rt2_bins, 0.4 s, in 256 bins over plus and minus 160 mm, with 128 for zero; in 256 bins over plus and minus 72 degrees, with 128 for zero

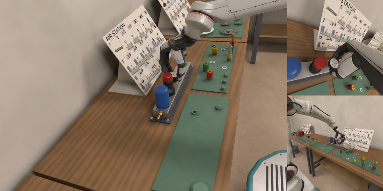R 663 -7 79, 0 1 -100, 82 -58 0, 42, tips 21 35 176, 34 98 178, 9 98 178, -14 61 80, -31 59 72. Base. Camera 396 801 598, 38 -72 -58, -92 -37 -13

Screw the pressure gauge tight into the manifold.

0 128 129 128 128 128 90 179 126 117 130 129 135 130 128 133 130 128 128 128 128 128 128 128 128 128
